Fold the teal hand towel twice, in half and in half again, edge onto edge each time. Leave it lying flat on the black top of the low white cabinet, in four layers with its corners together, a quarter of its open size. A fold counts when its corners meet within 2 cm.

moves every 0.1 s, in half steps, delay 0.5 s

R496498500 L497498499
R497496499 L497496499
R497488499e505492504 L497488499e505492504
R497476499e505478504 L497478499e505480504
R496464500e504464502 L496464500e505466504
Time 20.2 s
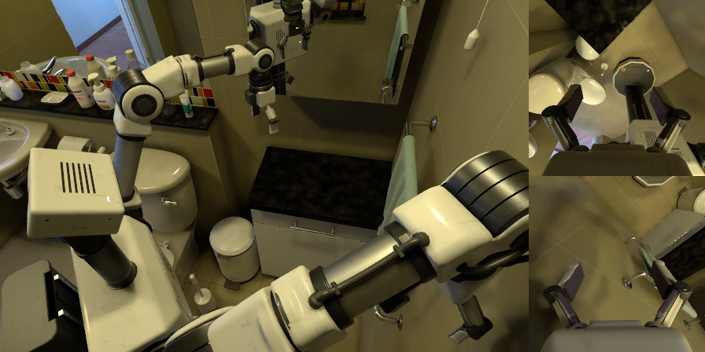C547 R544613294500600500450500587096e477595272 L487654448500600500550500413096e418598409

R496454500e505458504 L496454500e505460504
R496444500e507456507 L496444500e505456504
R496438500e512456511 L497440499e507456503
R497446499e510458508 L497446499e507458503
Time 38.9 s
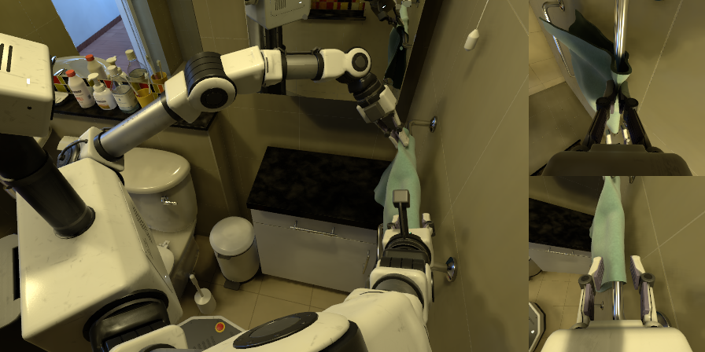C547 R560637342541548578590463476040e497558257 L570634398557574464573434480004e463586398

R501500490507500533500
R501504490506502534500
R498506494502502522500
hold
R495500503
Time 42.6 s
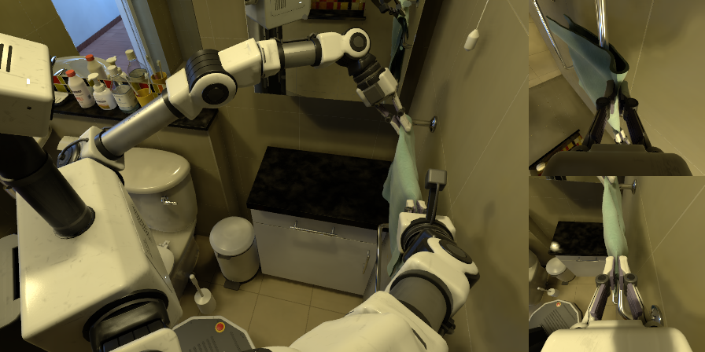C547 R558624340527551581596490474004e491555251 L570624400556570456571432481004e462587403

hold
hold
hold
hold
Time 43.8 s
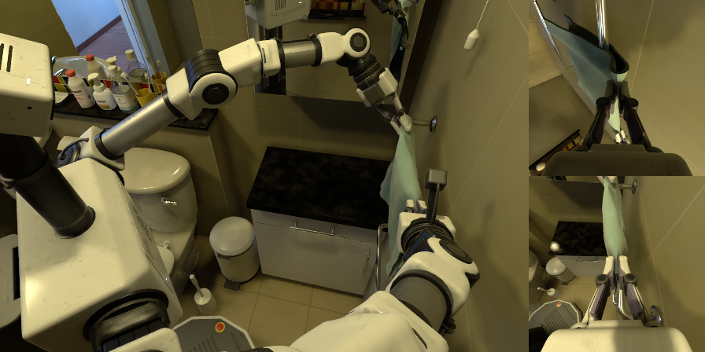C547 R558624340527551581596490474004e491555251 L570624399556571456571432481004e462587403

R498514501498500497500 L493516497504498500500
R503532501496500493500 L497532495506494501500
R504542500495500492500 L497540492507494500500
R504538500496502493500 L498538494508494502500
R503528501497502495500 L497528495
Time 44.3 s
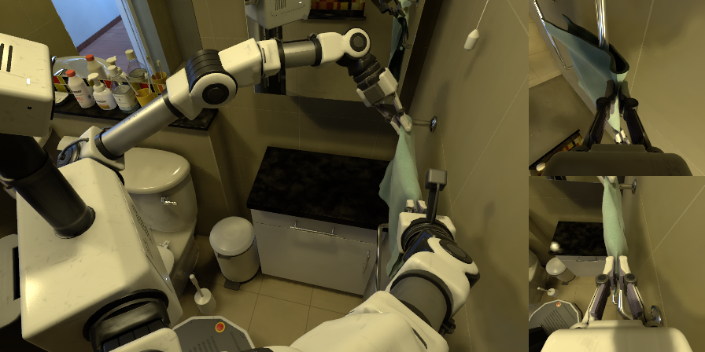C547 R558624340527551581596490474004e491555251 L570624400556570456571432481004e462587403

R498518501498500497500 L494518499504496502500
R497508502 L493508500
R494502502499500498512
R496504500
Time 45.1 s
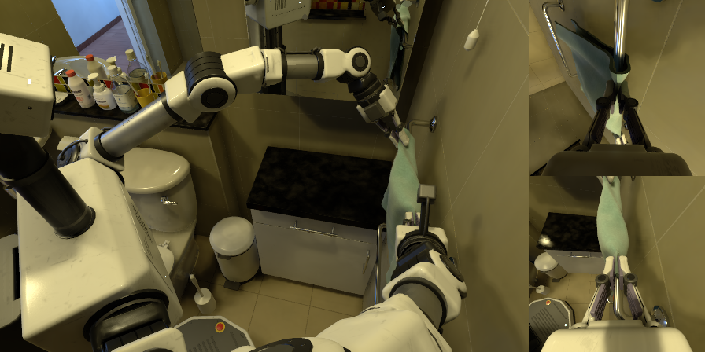C547 R560633340531553579595483474004e496558254 L570634398557574464573434480004e462586398

R497516502495498474500
R494508502496500472500
R493504500494500473500
R493504500492502477500
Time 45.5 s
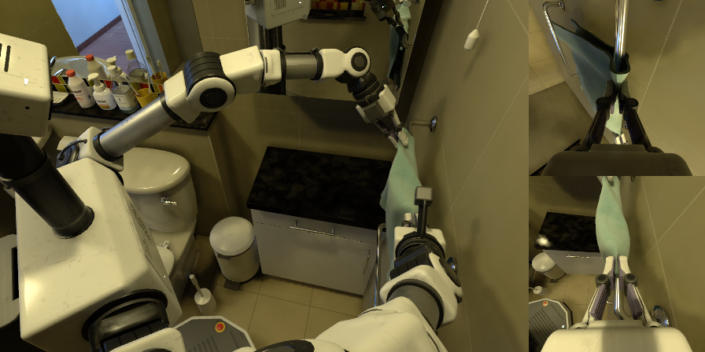C547 R560635339532552579595480474016e497559253 L570634398557574464573434480004e463587398

R496506500490502480500
R498504501492502488500
hold
R496500500499500498500
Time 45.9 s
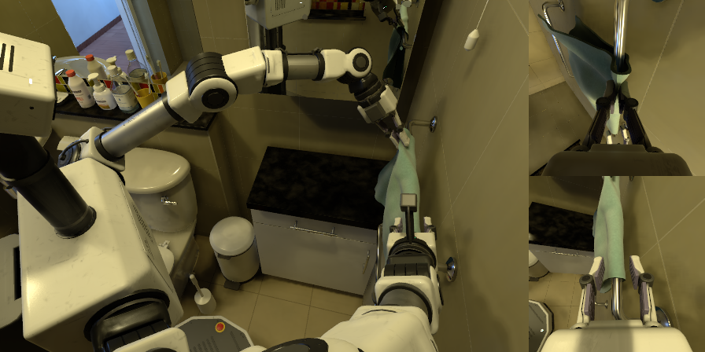C547 R561638340540548578590464475038e497559254 L571634398557574463573435480004e463586398

R494498499
R494496499500500500479
hold
hold
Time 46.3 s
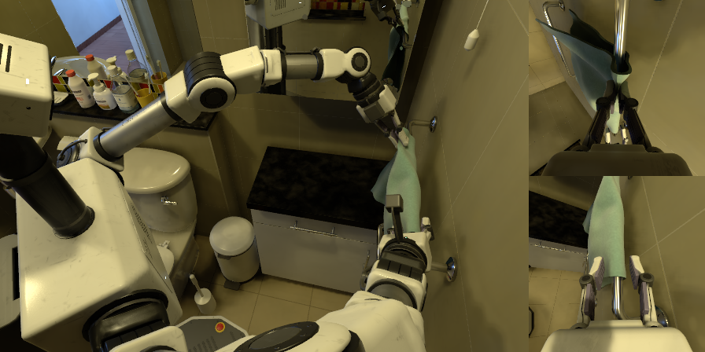C547 R561639340545548575586455476038e497558256 L570634398557574464573435480004e463586398

hold
hold
hold
R494494502501500497490
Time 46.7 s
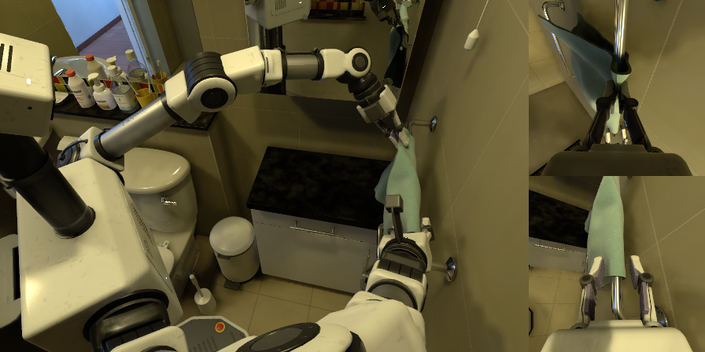C547 R560639339545548575586455476023e497558256 L570634398557574464573434480004e463586398

R491486504501500497490
R486478504502500499490
R482470505
R478462507
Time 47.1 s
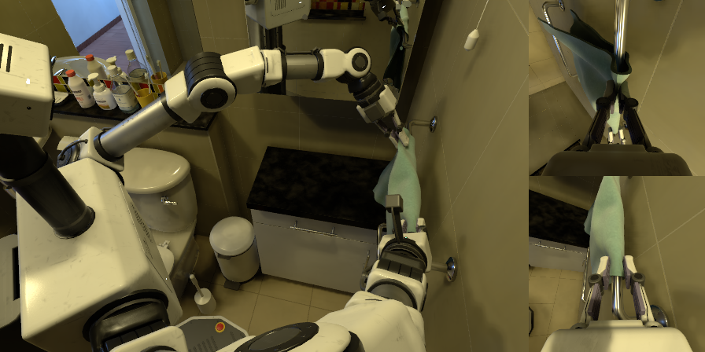C547 R560639340545548575586455477020e497558256 L570634398557574464573435480004e463586398

R479462504
R488482503499500498495
R497492502500500500495
R500492500502498503500 L502496499
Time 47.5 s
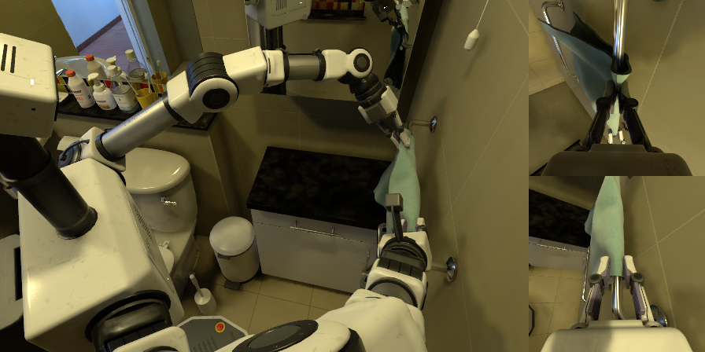C547 R560637340545548575587456477019e495556256 L571635398556574463573435480004e462586398

R497482499505498511500 L495484503496502498500
R494472499508498516500 L489468505495504496500
R493466497509500521490 L485460507493506497500
R496468498510500522500 L488458508493506497500
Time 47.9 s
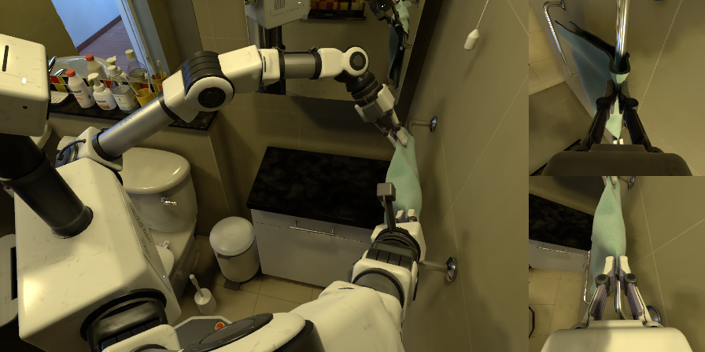C547 R557632341546547575586455476005e492554256 L570634398557574464573434480004e463587398

R501472497510500522500 L493466507493506497500
R502482499506498517500 L496478505494504499500
L497488502
R496496500
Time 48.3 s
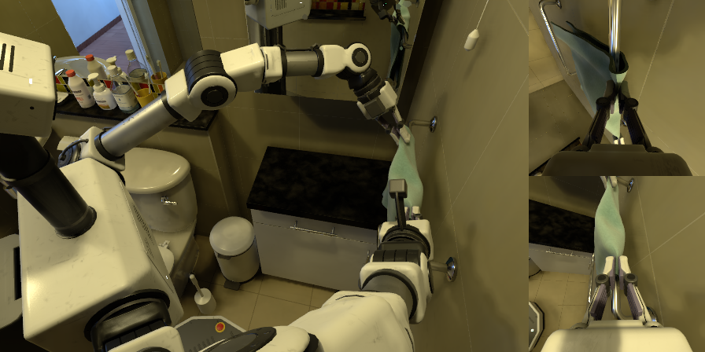C547 R557628340540548578590464476005e490554253 L570629398557572460572433480004e462586400

hold
hold
hold
hold
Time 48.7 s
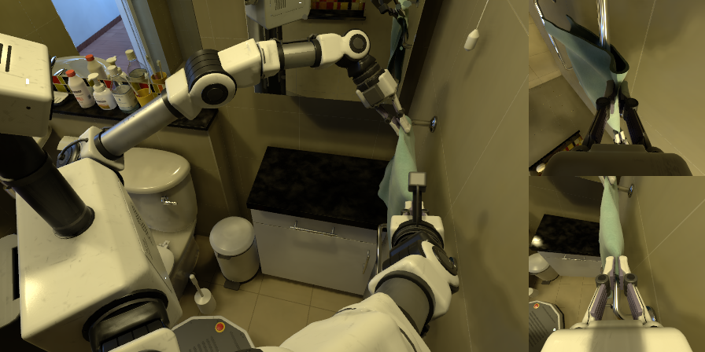C547 R558624340534549580594476475004e490555251 L570625399556571456571432481004e462587402

hold
hold
hold
hold
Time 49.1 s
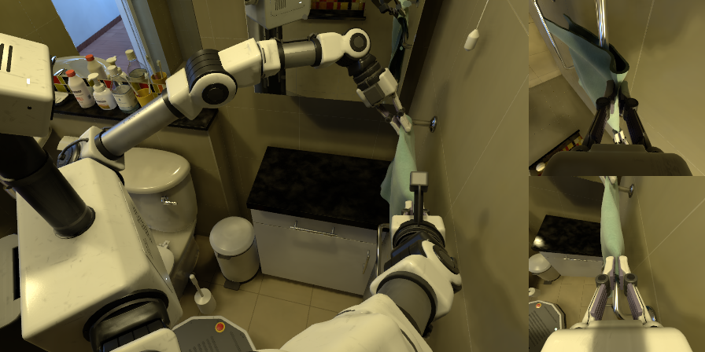C547 R558624340534549580594476475004e490555251 L570624399556571456571432481004e462587402

hold
hold
hold
hold
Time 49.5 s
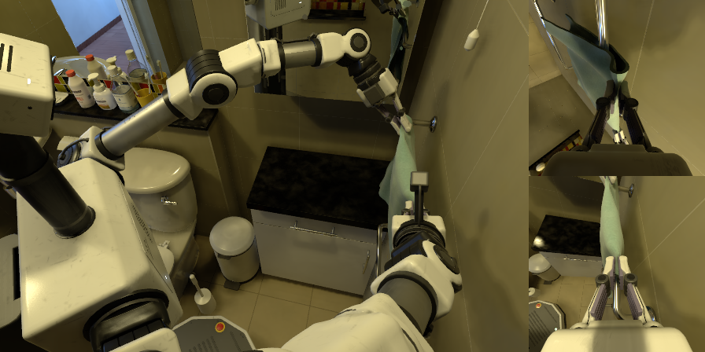C547 R558624340534549580594476475004e490555251 L570625399556571456571432481004e462587402

hold
hold
hold
hold
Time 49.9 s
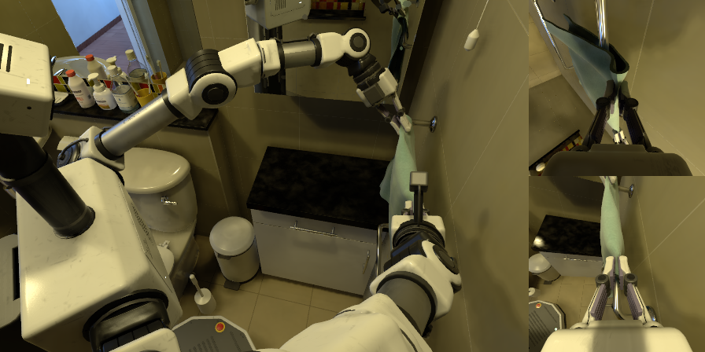C547 R558624340534549580594476475004e490555251 L570624399556571456571432481004e462587402

hold
hold
hold
hold
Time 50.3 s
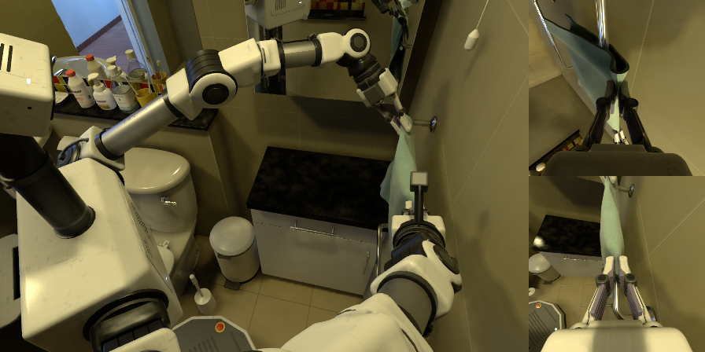C547 R558624340534549580594476475004e490555251 L570624399556571456571432481004e462587402

hold
hold
hold
hold
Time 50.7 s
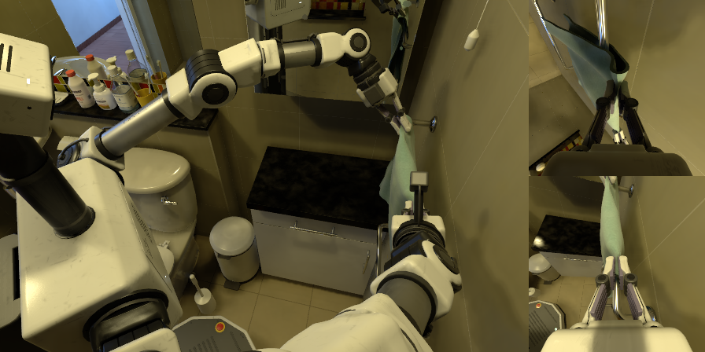C547 R558624340534549580594476475004e490555251 L570624399556571456571432481004e462587402

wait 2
R501510502504508514500 L494510499502498499500
R506520501508514528500 L495522496504496500500
R509528499509516537500 L497530495506496501500
R511530498509516537500 L498532494506496501500
R511528498509518537500 L497532495506496501500
R509526499509516532500 L495528496506494501500
R503516501505512523500 L493518497
R497508499502506511512
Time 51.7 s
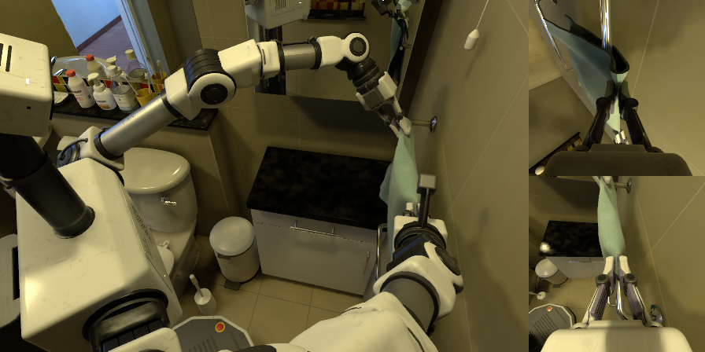C547 R559628340532550580594491468004e493556252 L570628399557572459571433481004e462586401

R494504502
R494508502499500498516
R494512502497498492500
R494512502495496484510
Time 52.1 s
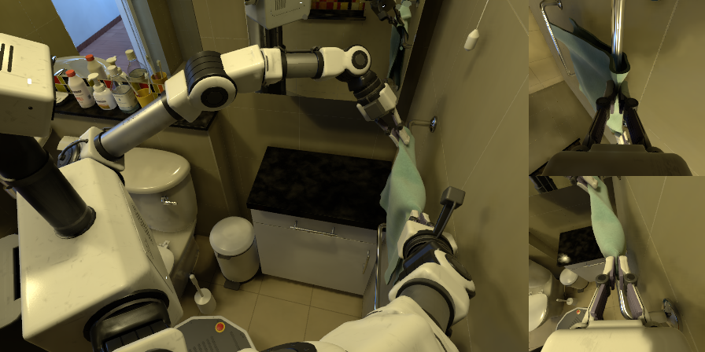C547 R562633339529552580590513459004e497559253 L571634398557573463573434481004e462586398

R492510503495496474500
R489506502494494466500
R489504502492494462500
R491502501490494462500
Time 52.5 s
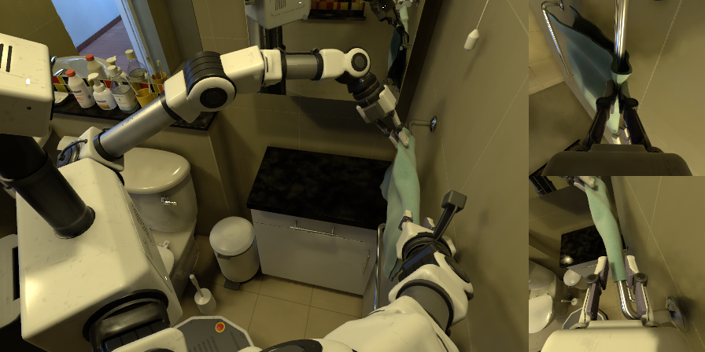C547 R562635339530553580590512458026e497559254 L570634398557573463573434481004e462586398

R491502501490494462500
R492502503488494463500 L494498502
R492504503488494463500
R494504502485494462500
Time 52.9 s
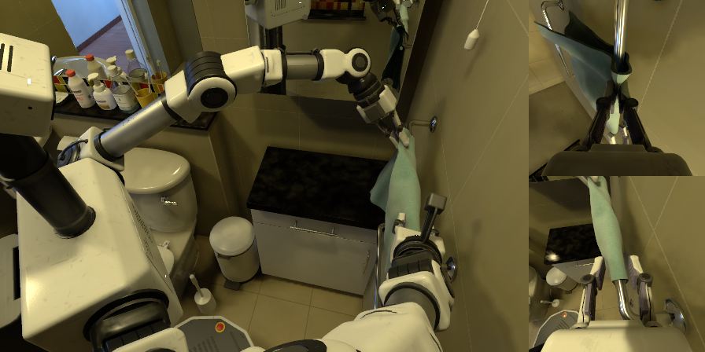C547 R561637340537549579592492461036e497559254 L570634398557574463573434481004e462586398

R494504499483494463500
R494504499482494464500
R496502500482494464500
R496502500482494469500
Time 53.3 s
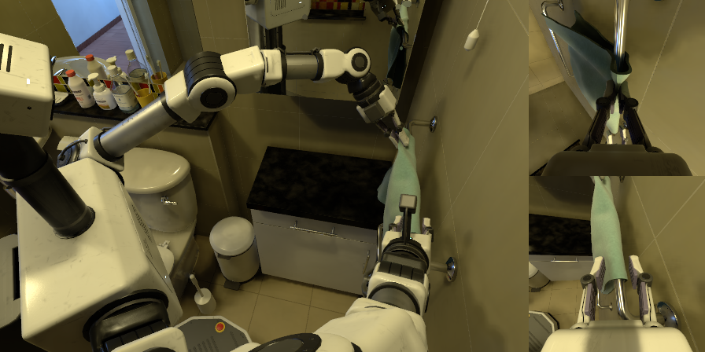C547 R560638340546545577588467467036e497558255 L570634398557574463573434481004e462586398

R496500500489496479500
R496500500
hold
hold
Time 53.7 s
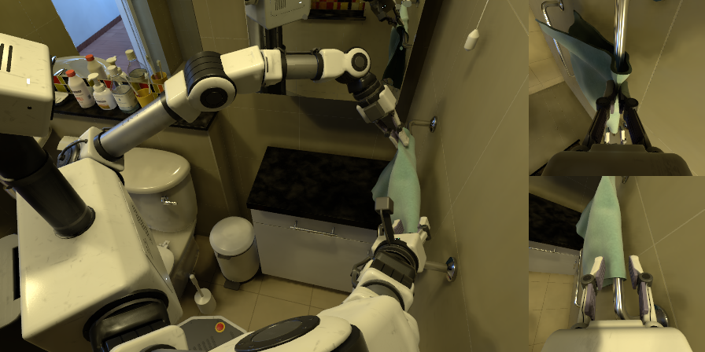C547 R560639340553541574578443476036e497558258 L570634398557574463573434481004e462586398

R497498499500500500481
hold
hold
hold
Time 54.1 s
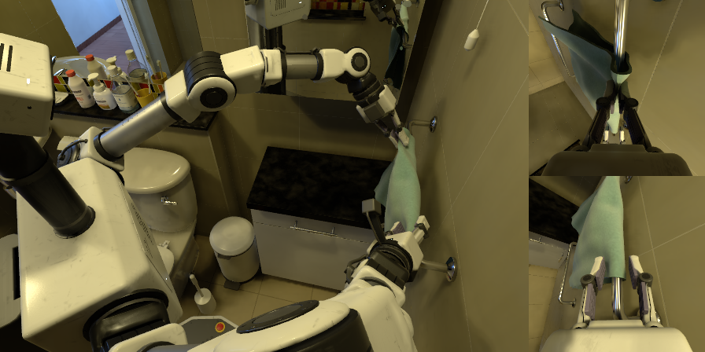C547 R560639340556540573573434480036e498557259 L570634398557573463573434481004e462586398

R494496502500500500490
R489490502500500500490
R484484505500500500490
R478476507
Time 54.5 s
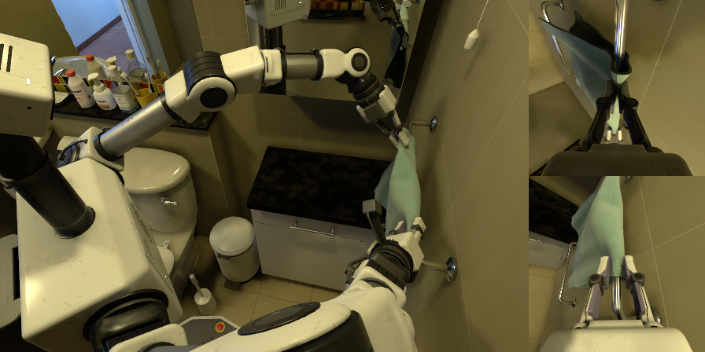C547 R560639340556540573573435480020e498558259 L570634398557573463573434481004e462586398

R473470506
R469466508
R467464507
R474474505501500497493 L484494501
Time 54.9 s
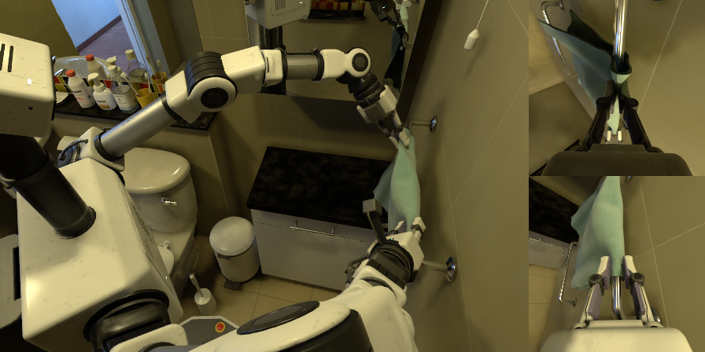C547 R560639340555541572574435480019e497557260 L571634398557574463573434481004e462586398

R494490502502500499495 L496500498
R508490497504498507500 L506496498498502501500
R511482495508498516500 L504482502497504499500
R504470495510496522500 L496470505494504499500
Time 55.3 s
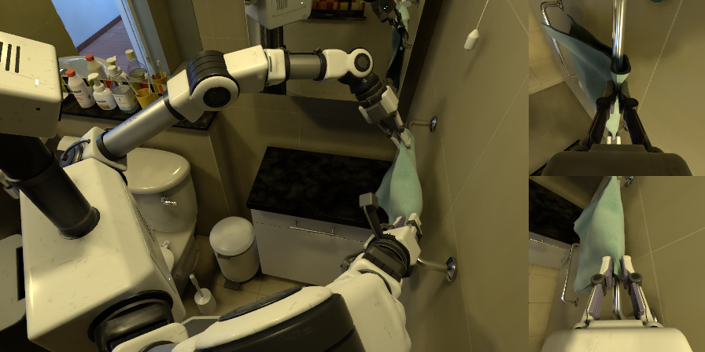C547 R556634341556541573573435480009e492553261 L570634398557573463573434481004e462585398

R496462498511496524500 L487460506493504497500
R495460496511496524500 L483460506493506497500
R500466496510498522500 L485464507493506497500
R502480496507500515500 L493480504
